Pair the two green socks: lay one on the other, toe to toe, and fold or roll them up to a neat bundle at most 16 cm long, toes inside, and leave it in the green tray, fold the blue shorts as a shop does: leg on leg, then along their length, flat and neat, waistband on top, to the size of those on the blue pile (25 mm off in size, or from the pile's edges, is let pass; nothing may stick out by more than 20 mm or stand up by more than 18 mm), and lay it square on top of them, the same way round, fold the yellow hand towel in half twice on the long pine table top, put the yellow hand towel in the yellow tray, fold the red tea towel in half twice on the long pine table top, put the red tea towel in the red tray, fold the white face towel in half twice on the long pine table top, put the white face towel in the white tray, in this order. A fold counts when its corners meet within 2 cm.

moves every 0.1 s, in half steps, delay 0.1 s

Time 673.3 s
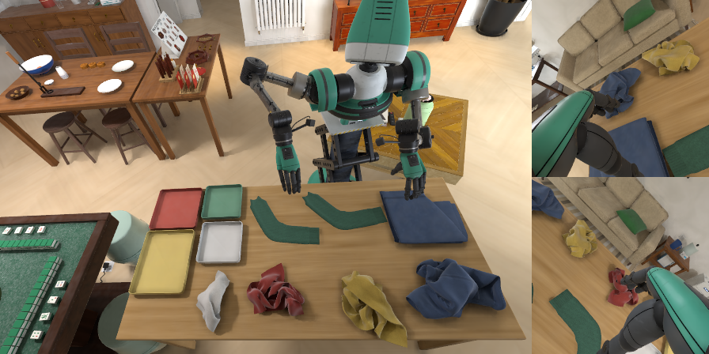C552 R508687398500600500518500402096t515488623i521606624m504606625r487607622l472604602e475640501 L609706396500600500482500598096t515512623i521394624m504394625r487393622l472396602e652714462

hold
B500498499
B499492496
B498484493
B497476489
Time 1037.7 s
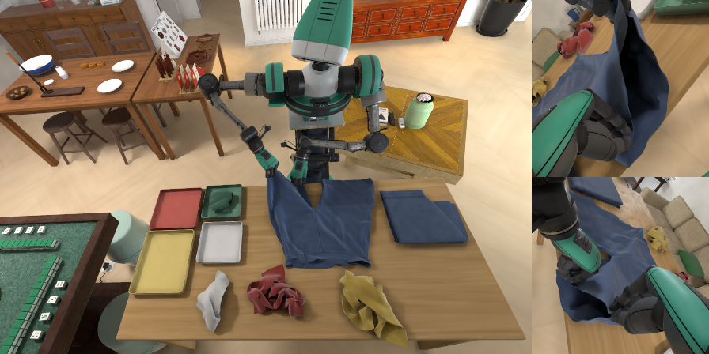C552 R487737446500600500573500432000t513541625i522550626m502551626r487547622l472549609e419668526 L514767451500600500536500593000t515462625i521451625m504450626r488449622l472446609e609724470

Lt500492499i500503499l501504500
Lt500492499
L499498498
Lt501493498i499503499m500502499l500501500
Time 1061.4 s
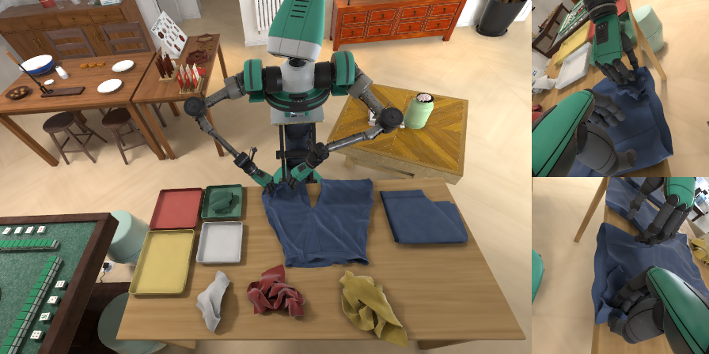C552 R477772449501600499592499461012t515532624i521559626m504559625r488559621l472558609e400683506 L517759445500600500596500530046t515483624i521422625m504423625r487422621l472420609e620698477

R499506503t500505500i500493499m500495500r500495500l500495500
Rt500505500i500492499m500495500r500495500l500495500
Rt500506500m500494500r500495500l501496500
Rt500507499i500498499m500494499r500495500
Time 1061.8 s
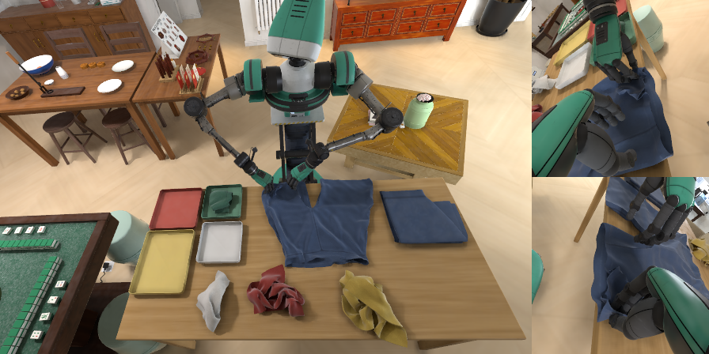C552 R477771449501600499592499461004t515535625i521554626m504554626r488553622l472552609e400683506 L517759445500600500596500530046t515483624i521422625m504423625r487422621l472420609e620698477

Rt500503499m500493499r500495500
Rt502518494i499488496m501495497r500497500l500499500
Rt503531487i498482492m501492495
Rt505541480i498477490m501490494
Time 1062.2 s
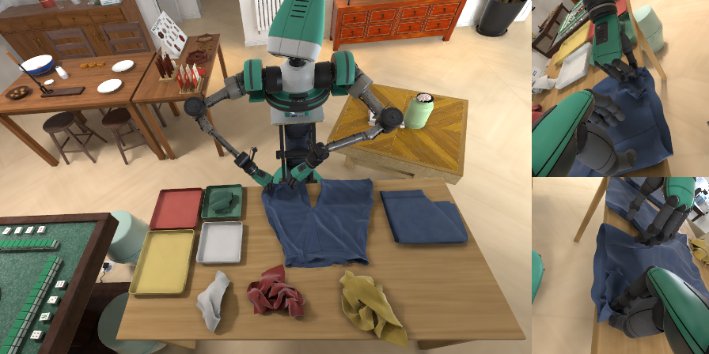C552 R478771449501600499592499461001t514535626i521552626m503550626r488547622l473549609e400683506 L517759445500600500596500530046t515483624i521422625m504423625r487422621l472420609e620698477

R496506501 L500502500
Ri496480490 L500504500
R494506500i497479490 L497510499
R491504499 L494516500
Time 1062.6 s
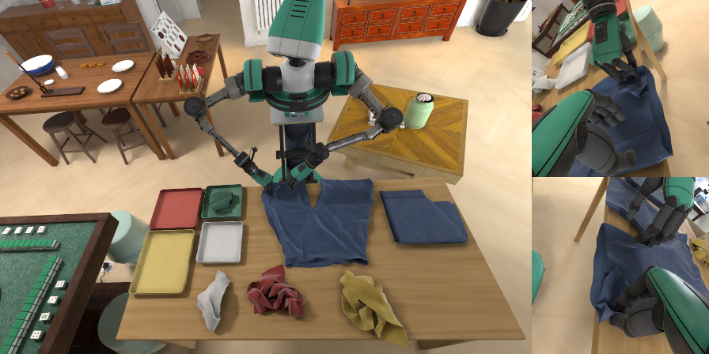C552 R477771449500600500592499461000t514536625i521551626m501551626r488547622l473549609e400683506 L517759446500600500596500530046t515483624i521422625m504423625r487422621l472420609e620698477

R489504500t506539480i497477489 L492522501
R487502500 L492526501
R488502502t505539480 L490528502
R488500502 L490530502
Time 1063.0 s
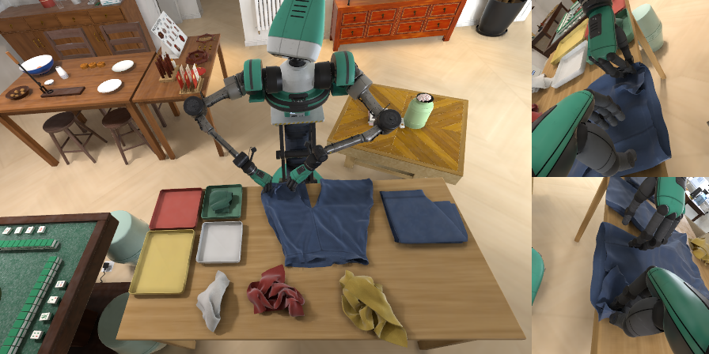C552 R476771449500600500592499461000t515537625i522552626m501551626r488547622l473549609e400682507 L516764446500600500596500530046t515483624i521422625m504423625r487422621l472420609e618700477

R487500500 L492528501
R489500500 L493524503e492508496
R492500501 L494518502
L496512501
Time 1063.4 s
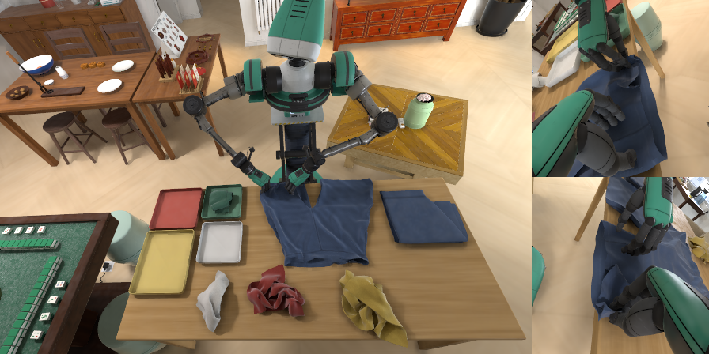C552 R474771449500600500592500461000t515538625i522552626m501551626r488547622l473549609e399682508 L514770446500600500596500530046t515483624i521422625m504423625r487422621l472420609e615703477

R496498500
L500502500
hold
hold
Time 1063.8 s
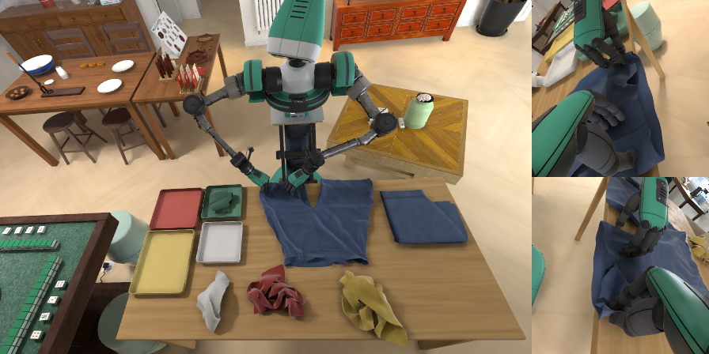C552 R473771449500600500592500461000t515538625i522552626m501551626r488547622l473549609e399682509 L513771446500600500596500530046t515483624i521422625m504423625r487422621l472420609e615703476

hold
L501500502t500496500i500505500m500505500r500505500l500504500
L503500501
L505500502m500505500r500505500l500504500
L505500502t500497500i500505500m500505500r500505500l500505500
L507500502t500497500m500505500r500505500l500505500
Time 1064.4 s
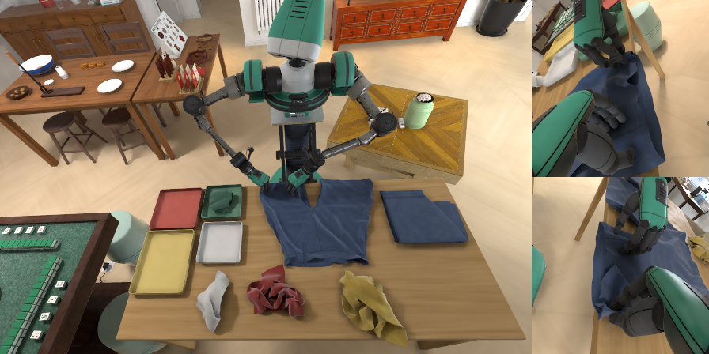C552 R473771449500600500592500461000t515538625i522552626m501551626r488547622l473549609e399682509 L514771446500600500596500530038t515480624i521427625m504427625r487426621l472424609e615703477

L510500503i500505500m500505500r500505500l500505500
L510500503t500497500i500505500m500505500r500505500l500505500
L510500503t500497500i500505500m500505500r500505500l500505500
L510500503t500497500i500505500m500505500r500505500l500505500
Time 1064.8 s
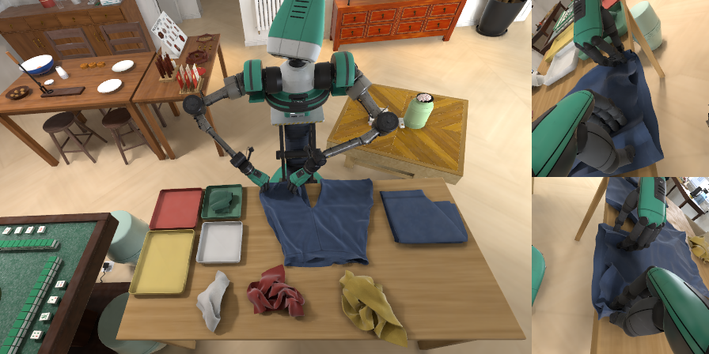C552 R473771449500600500592500461000t515538625i522552626m501551626r488547622l473549609e399682509 L516771447500600500596500530030t515477624i521432625m504433625r487432621l472430609e617703478

L510500505t500497501i500505500m500505500r500505500l500506500
L510500503t499497501i500505500m500505500r500505500l501506500
L507498502t499496500i500505500m500505500r500505500l501506500
L505498502t500494500i500505500m500506500r500505500l500506500
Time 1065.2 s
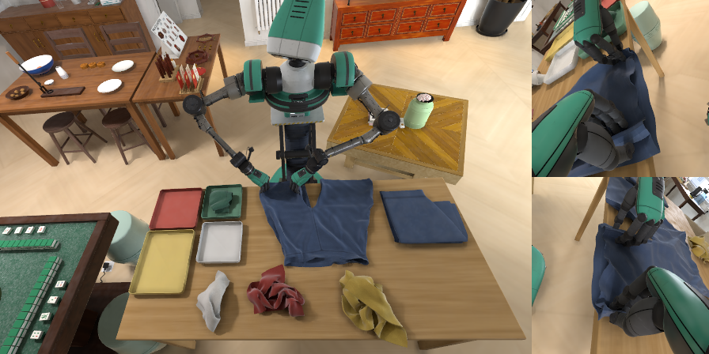C552 R473771449500600500592500461000t515538625i522552626m501551626r488547622l473549609e399682509 L518771447500600500596500530020t515473625i521438625m504439626r487438622l472437609e619702479

Lt500494500i500505500m500506500r500505500l500506500
Lt500495500i500506500m500506500r500505500l500506500
Lt500495500i500506500m500506500r500505500l500506500
Lt500494500i500506500m500506500r500505500l500506500
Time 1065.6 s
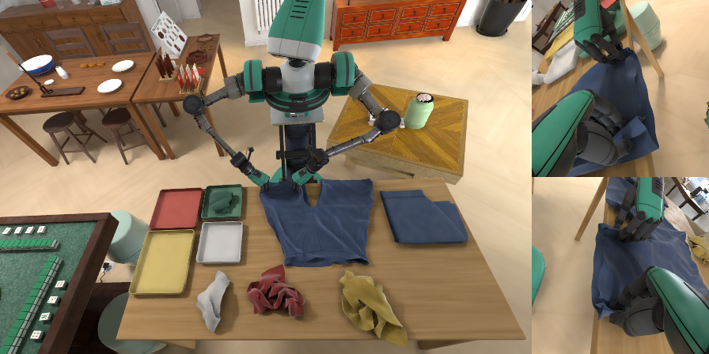C552 R473771449500600500592500461000t515538625i522552626m501551626r488547622l473549609e399682509 L518771448500600500596500530008t515467625i521444626m504445626r487444622l472444610e619702479

Lt500494500i500506499m500507499r500505500l500505500
Lt500494500i500507499r500506500
Lt500492499
Lt500491499
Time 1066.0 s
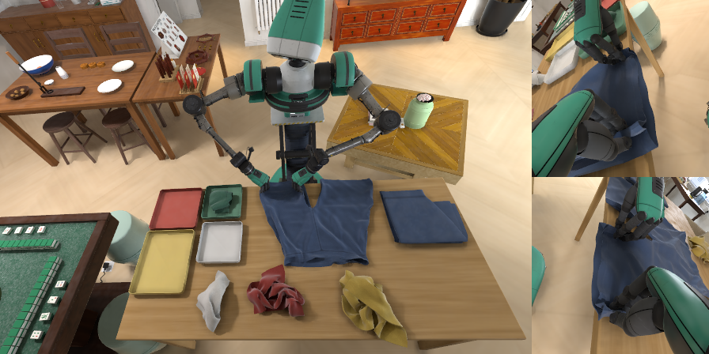C552 R473771449500600500592500461000t515538625i522552626m501551626r488547622l473549609e399682509 L518771448500600500596500530000t515464625i521449626m503450627r487450622l472450610e619702479

Lt501487496i499506498m501505498
Lt503474490i498513495m501509496
L503500501t505463482i498520491m502512494
L504498500t506461480i498522490m502513493
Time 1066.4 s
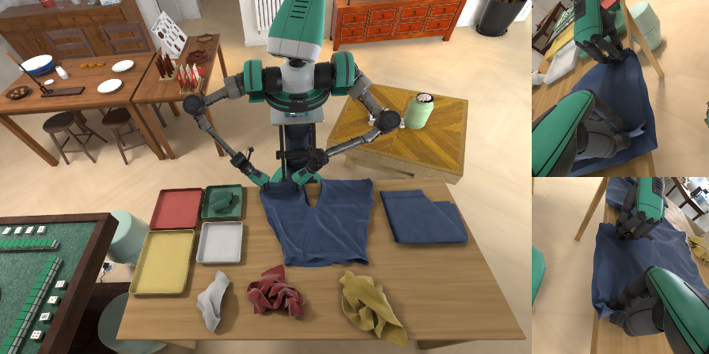C552 R473771449500600500592500461000t515538625i522552626m501551626r488547622l473549609e399682509 L518771448500600500596500529000t514462626i521449626m504450627r487453622l472451610e619702479

L509492501
L511484502
L516478503t505462480
L520472501
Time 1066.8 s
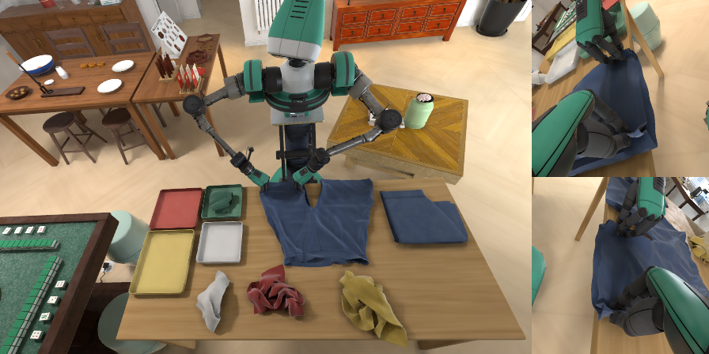C552 R473771449500600500592500461000t515538625i522552626m501551626r488547622l473549609e399682509 L520769448500600500596500530000t515461625i521450625m502452626r487453622l472451610e621701480

L520472501
Rm504488494 L518476502
L516484503
L513488501
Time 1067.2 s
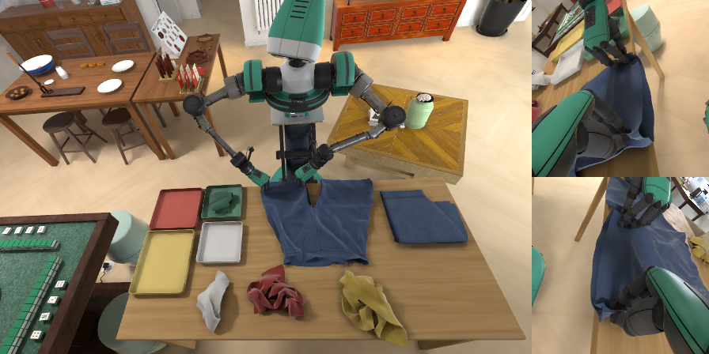C552 R473770449501600500592499461000t514539625i522552626m502552626r487548622l473549609e399682509 L523764448499600500596501529000t513460625i522450626m502451627r487453622l472451610e624698481

hold
hold
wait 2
L506500498
L507504497
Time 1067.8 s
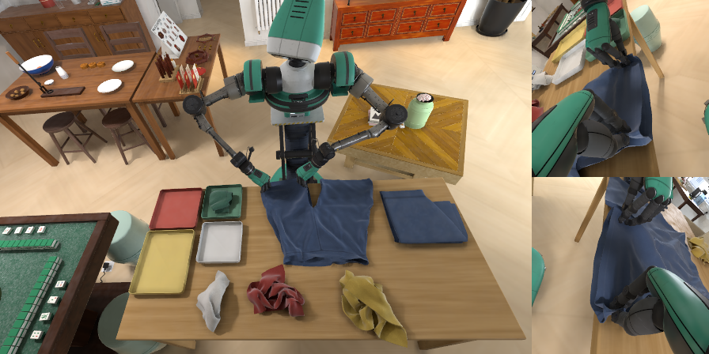C552 R474770449501600500592499461000t513541624i523552626m507554628r488547622l473549609e399682509 L524763449499600500596501529000t513460625i522449626m501451627r487453622l472451610e626697482

L508508499
L509512501
L511518500
L513520500
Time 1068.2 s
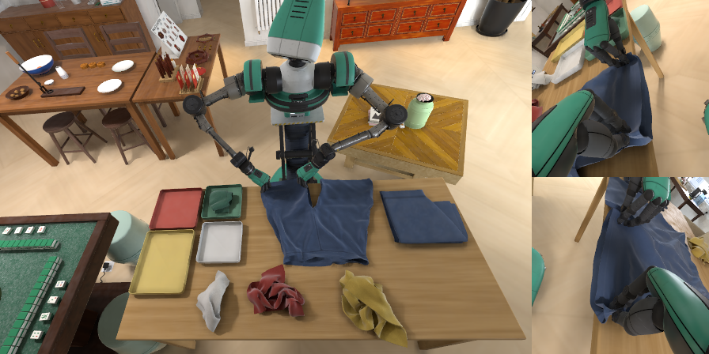C552 R474770449501600500592499461000t513542624i523552626m507555628r488547622l473549609e399682509 L524764449499600500596501529000t513460625i522449626m501451627r487453622l472451610e626698482

L513518500
L513516500
Rt507534482 L511512500
L508508499
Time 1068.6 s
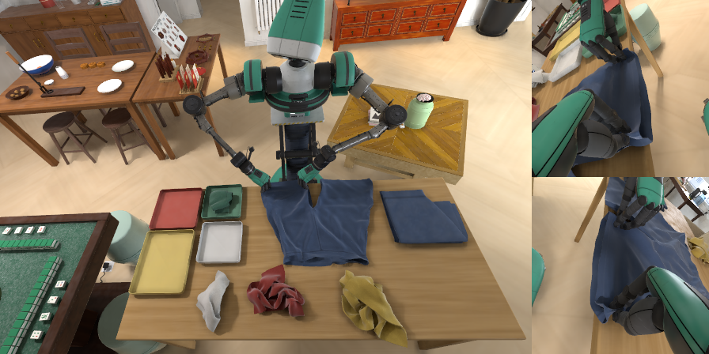C552 R474770449501600500592499461000t512542624i523552626m508555628r488547622l473549609e399682509 L525768449499600500596501529000t513459625i522449626m501450627r487453622l472451610e626699483

L508506499
hold
hold
hold
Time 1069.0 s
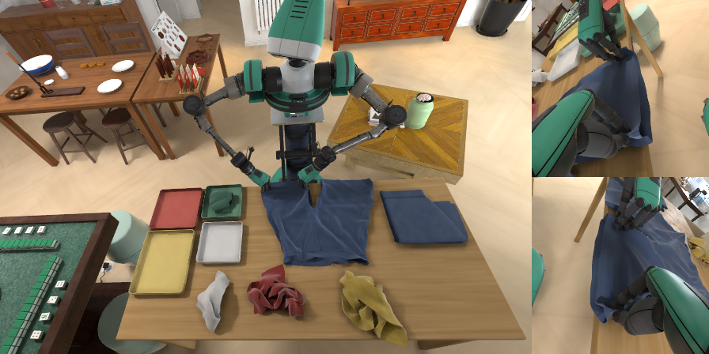C552 R474770449501600500592499461000t512543624i523552626m508556628r488547622l473549609e399682509 L526769449499600500596501529000t513459625i522449626m501450627r487453622l472451610e626699483

Lt506468484i497519491m503510494r500499500l500499500
L507502497t504485493i499502499m502501497r500492500l499493500
Lt502506499i499490500m501488500r500485500l500487500
Lt501514500i499486499m502483500r500483500l499482501
Lt501519501i499488498m503486498r501489500l500488500
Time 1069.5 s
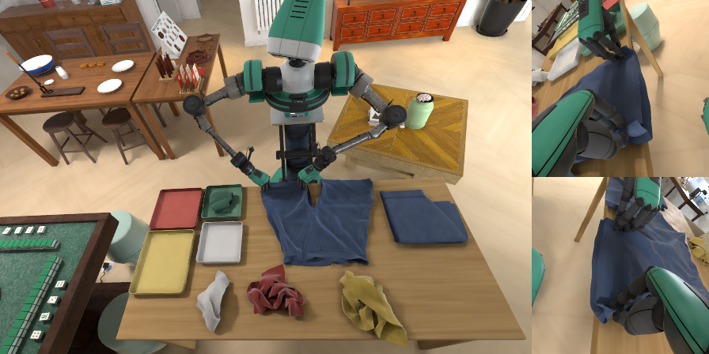C552 R473770449501600500592499461000t512543624i523552626m508555628r488547622l473549609e399682509 L526769449499600500596500529001t515458623i521442627m502443627r487443622l472442610e626699483

R498502501 Lt500513501i500491498r501493500l501493499
Lt500504500i500497500m501498499l501497499
Li500501500m500502500
hold
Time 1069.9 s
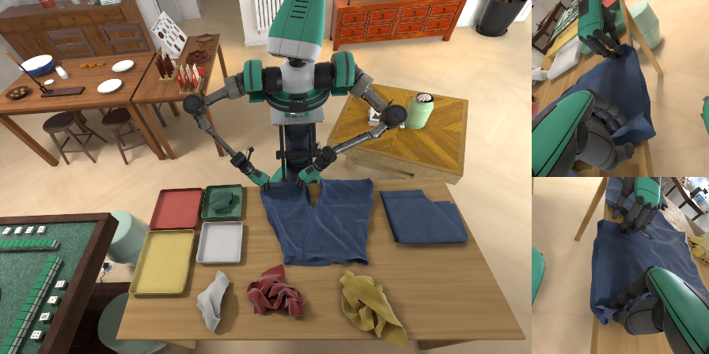C552 R473770449500600500592500461000t512543624i523552626m508555628r488547622l473549609e399682509 L527769449500600500596500530028t515474624i521432625m504432625r488433622l472432609e626699483

L500500500t500499500
L502500499
L504500500
L504500500
L506502500
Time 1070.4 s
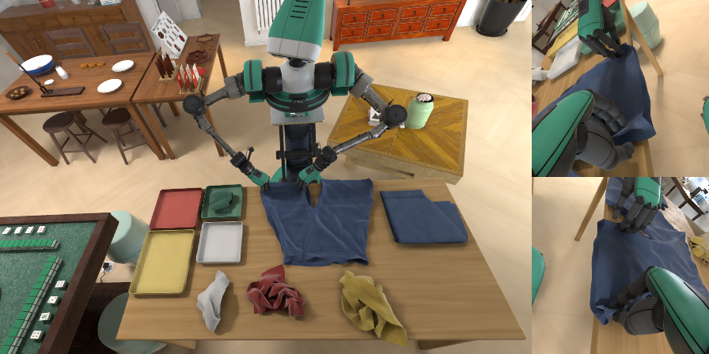C552 R473770449500600500592500461000t512543624i523552626m508555628r488547622l473549609e399682509 L527769449500600500596500530025t515473624i521433625m504434625r488433622l472431609e627699483

L509502501
L509502501
L511500500
L515500501
